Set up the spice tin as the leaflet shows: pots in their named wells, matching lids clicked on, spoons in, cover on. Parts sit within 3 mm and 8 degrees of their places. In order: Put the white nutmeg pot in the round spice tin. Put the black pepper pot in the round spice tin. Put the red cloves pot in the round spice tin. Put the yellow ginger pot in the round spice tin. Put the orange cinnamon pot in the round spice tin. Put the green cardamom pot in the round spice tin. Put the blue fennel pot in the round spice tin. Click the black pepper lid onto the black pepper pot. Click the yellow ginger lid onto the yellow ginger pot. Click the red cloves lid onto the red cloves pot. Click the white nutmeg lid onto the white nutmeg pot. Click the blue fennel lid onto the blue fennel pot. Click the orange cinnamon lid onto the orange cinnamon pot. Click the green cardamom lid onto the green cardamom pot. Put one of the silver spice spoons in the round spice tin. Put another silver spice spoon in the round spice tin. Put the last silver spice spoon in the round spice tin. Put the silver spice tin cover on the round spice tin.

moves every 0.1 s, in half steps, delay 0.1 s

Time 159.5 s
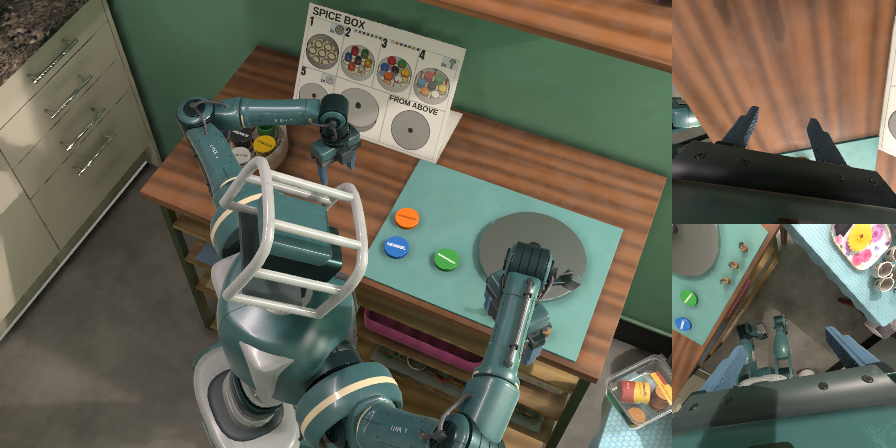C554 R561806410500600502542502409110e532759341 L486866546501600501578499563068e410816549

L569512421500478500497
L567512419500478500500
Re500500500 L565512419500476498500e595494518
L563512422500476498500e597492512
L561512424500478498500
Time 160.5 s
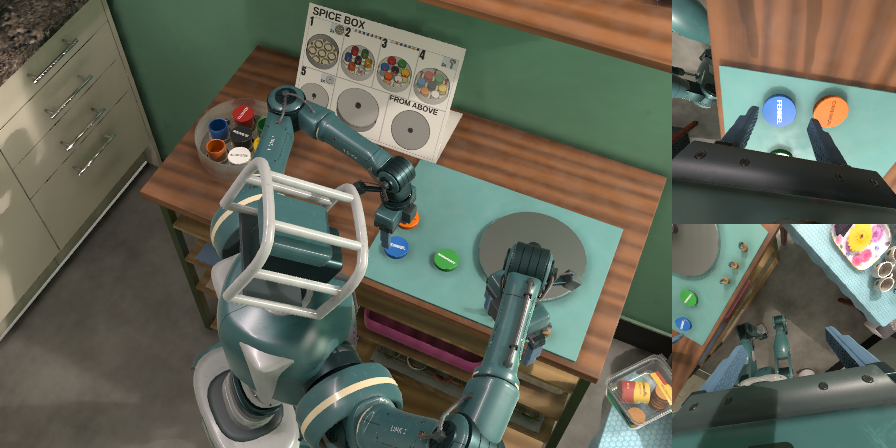C554 R561806410500600502542502409110e532759341 L518874508502600502549498587069e458816556

L506522494500498500500
L502512500
hold
hold
hold
L496506500
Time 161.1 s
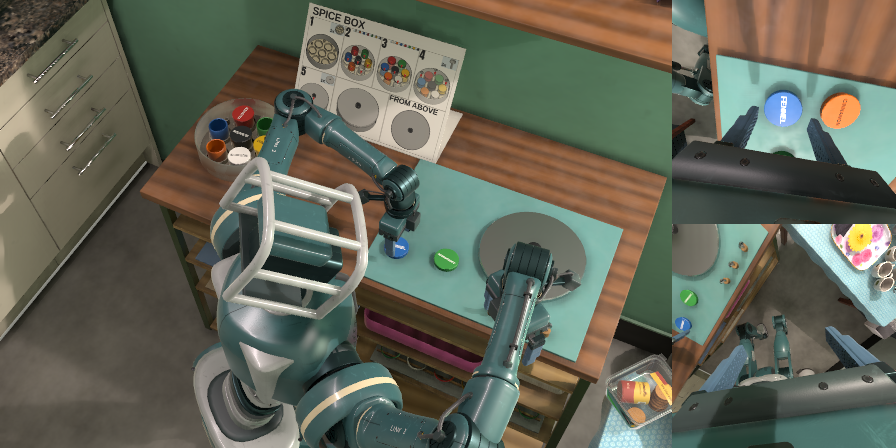C554 R561806410500600502542502409110e532759341 L520877507502600501548498588069e462818555

L496514500500500500503
L494522500
L496528500500500500494
L498526500
L500518500
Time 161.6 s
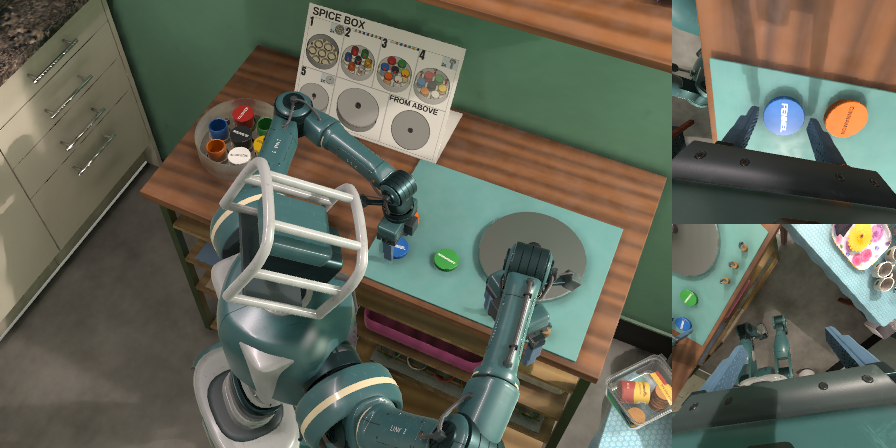C554 R561806410500600502542502409110e532759341 L519882507502600501548498588066e461820555

L500510500
hold
L500500500
hold
L500500500500500500460
L500500500500500500460
L500500500500500500460
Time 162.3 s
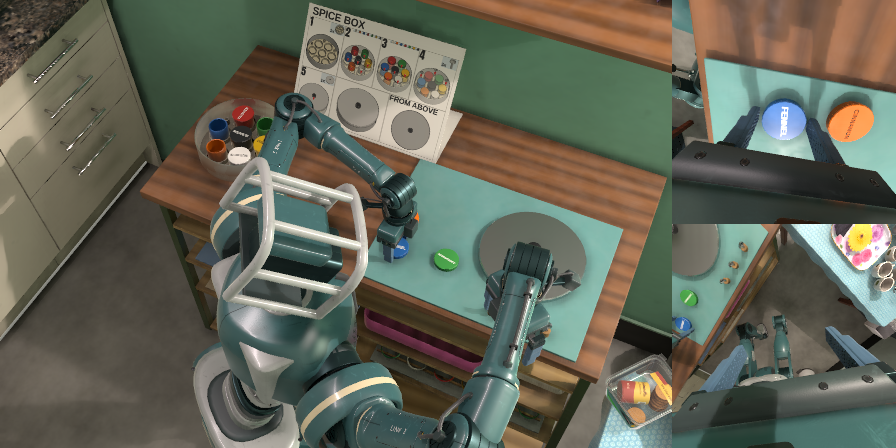C554 R561806410500600502542502409110e532759341 L519884507502600501548498588066e461821555

L500500500500500500460
L500500500500500500490
L500500500500500500490
L500500500500500500490
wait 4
L500490500
L500478500
L500464498
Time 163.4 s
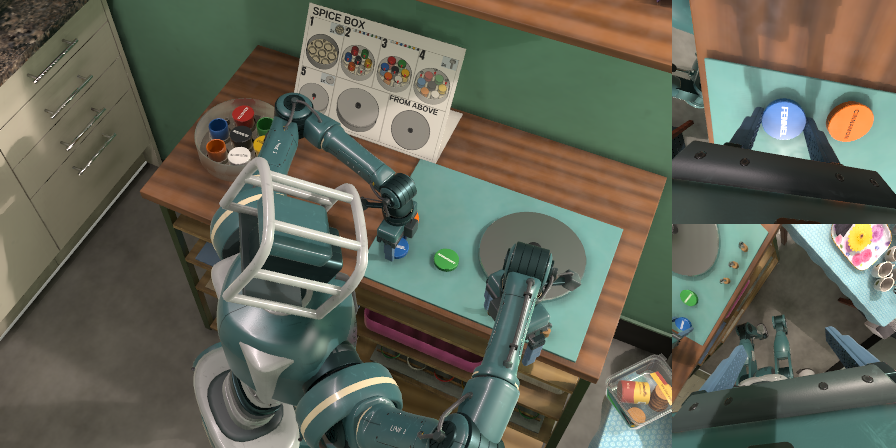C554 R561806410500600502542502409110e532759341 L519883507502600501548498588057e461821555

L500452498e500472502
L496438504
L491432517
L473450544
L455474571
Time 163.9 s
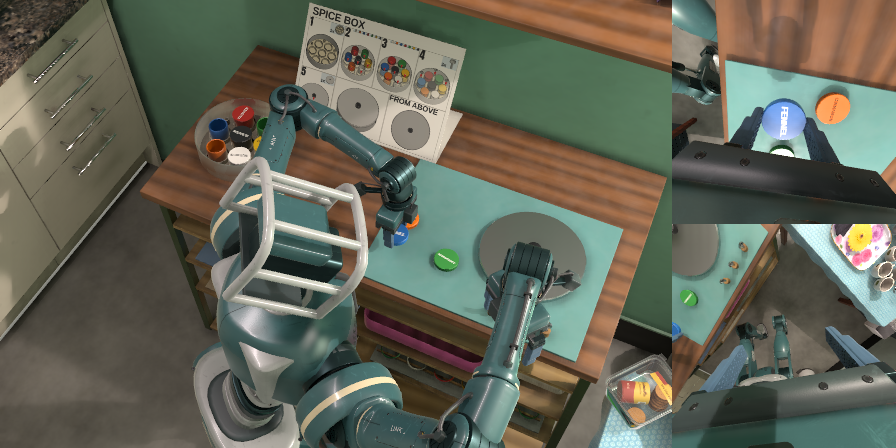C554 R561806410500600502542502409110e532759341 L517868509502600501548498588057e455814556

L447488584
L444494586
L444496588
L446494588
L444492586
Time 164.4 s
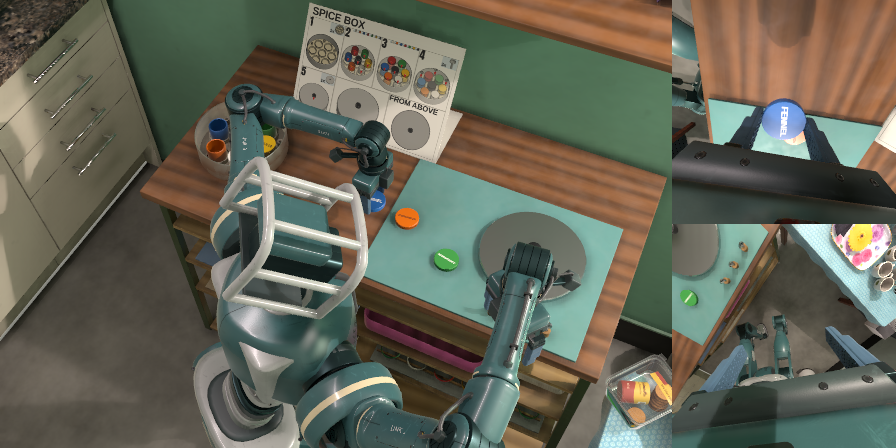C554 R561806410500600502542502409110e532759341 L503865532502600501548498588057e429815555

L441492584
L437494580
L433496577
L429498571
L424498567
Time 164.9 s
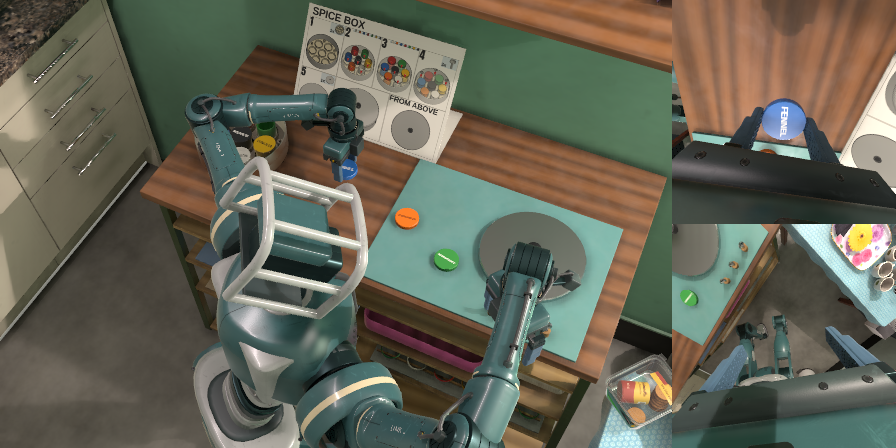C554 R561806410500600502542502409110e532759341 L488863552502600501548498588057e412816550

L422498561e442508466
Re498502502 L418498558e446512466
L414498556e447510461
L411498552e451506461
L409502550e457506463
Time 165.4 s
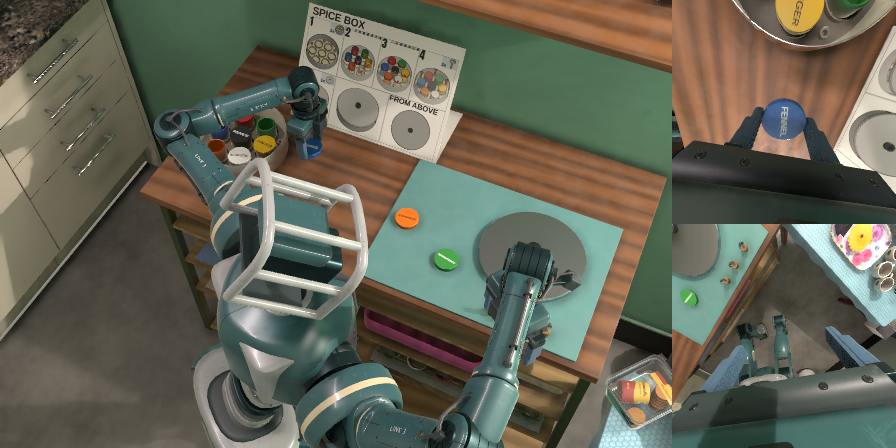C554 R561805410500600502542502409110e532759341 L463863570502600501548498588057e394819538

L409502552e464504466
L409502552e470502470
L411500548e474504472
L411500546e478502475
L411502546e483500479
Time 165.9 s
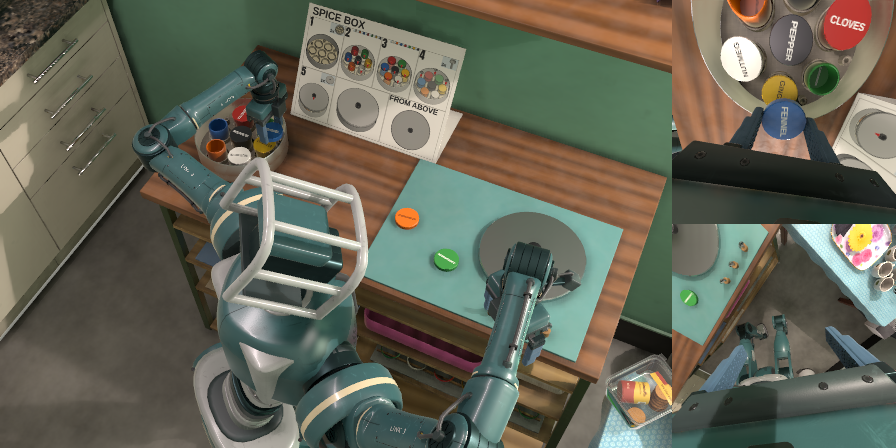C554 R561805410500600502542502409110e532759341 L441863582502600501548498588057e386820531

L409504544e487500485
L409504544e491500491
L413504542e496500496
L422504537
L438510528
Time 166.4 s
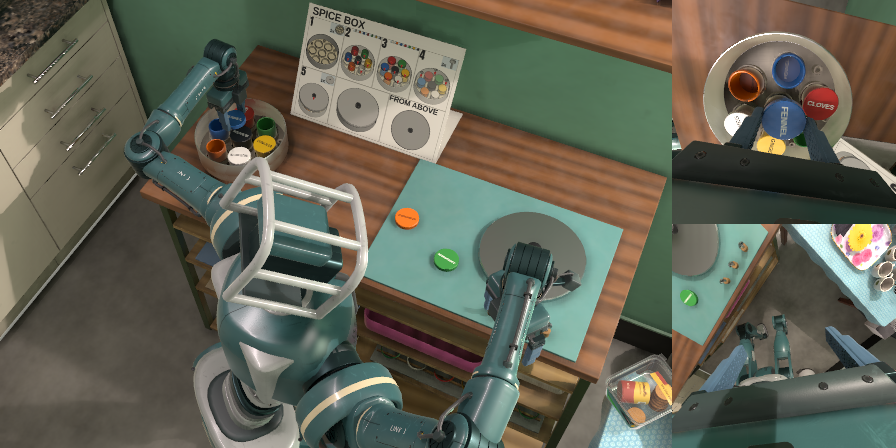C554 R561806410500600502542502409110e532759341 L417864594502600501548498588057e383820528

L455516521
L475520512
L492518505
L500510500
hold
